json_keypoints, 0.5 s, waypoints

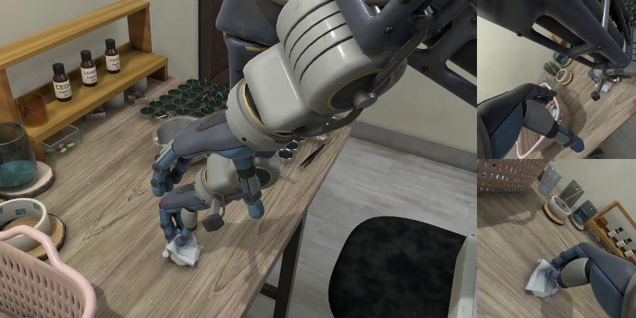R 695 -140 39, 0 10 -99, 100 0 0, 0, tips 13 35 104, 18 46 106, 3 45 105, -10 40 102. L 569 -24 276, 0 0 -100, -100 0 0, 81, tips 13 10 103, 18 -89 104, 3 -89 105, -11 -90 102. Camera 394 295 584, 34 -74 -59, -89 -45 5
{"right": {"points": [694.8, -151.9, 158.3, 685.0, -139.8, 38.9, 705.0, -139.7, 38.9], "thumb": [13.3, 34.5, 103.7], "index": [18.0, 46.0, 105.6], "middle": [3.2, 45.0, 105.2], "ring": [-10.4, 39.8, 102.4]}, "left": {"points": [569.3, -23.7, 395.6, 518.6, -23.6, 275.7, 619.2, -23.6, 275.4], "thumb": [12.6, 10.3, 103.3], "index": [17.7, -89.0, 104.3], "middle": [3.4, -89.5, 105.3], "ring": [-10.6, -90.1, 102.1]}}

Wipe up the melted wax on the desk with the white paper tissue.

{"right": {"points": [694.4, -152.2, 137.8, 684.5, -140.0, 18.4, 705.0, -139.9, 18.4], "thumb": [14.2, 46.0, 99.5], "index": [17.1, 36.4, 101.7], "middle": [3.4, 41.7, 103.6], "ring": [-10.4, 39.7, 102.4]}, "left": {"points": [569.2, -24.0, 395.4, 518.6, -23.9, 275.5, 619.2, -23.9, 275.3]}}
